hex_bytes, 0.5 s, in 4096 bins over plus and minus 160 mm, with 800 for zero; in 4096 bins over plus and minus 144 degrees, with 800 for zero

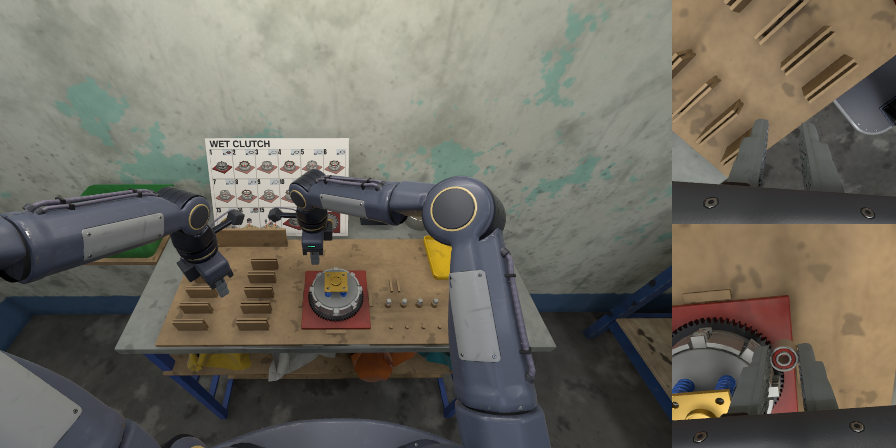R -53 622 487, 0 100 1, -1 -1 100, 21. L -251 560 354, 0 100 0, 71 0 -70, 24. Base. Camera 723, 0 72 70, 100 0 0

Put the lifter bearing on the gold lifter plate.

5974A16A9800800800E42800800800800800800C88800800800
